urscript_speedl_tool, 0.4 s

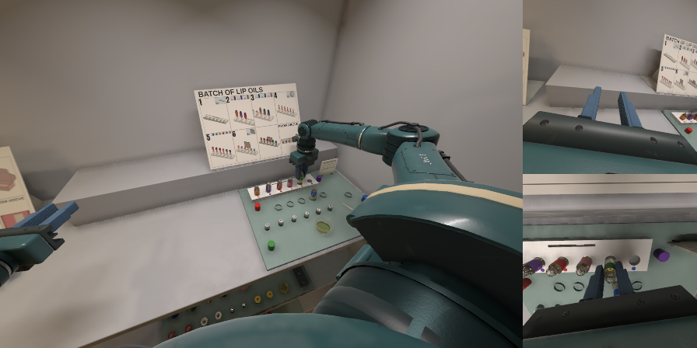R 169 463 587, 0 100 0, 85 0 52, 21. L -435 291 251, -12 14 98, 99 0 13, 32. Base. Head -37 38. Camera 535, 0 61 79, 100 0 0

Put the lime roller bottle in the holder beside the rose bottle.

speedl(in_tool([0.003, 0.004, 0.023, 0.00, 0.00, 0.00]), a=5) # right
rq_move(226) # right
speedl(in_tool([0.000, 0.000, 0.000, 0.00, 0.00, 0.00]), a=5) # left
rq_move(181) # left
set_base([0.000, 0.000, 0.000])
set_head([0.00, 0.00])
